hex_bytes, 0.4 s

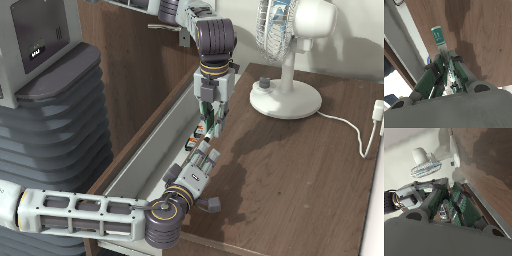R 14 725 937, 38 0 93, -53 82 21, 15. L 38 704 1028, 0 100 1, 93 0 -38, 15. Camera 1770, -1 57 82, 100 2 0

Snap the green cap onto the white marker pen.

7F4802847800800800FF47F68087FB800800800FF2
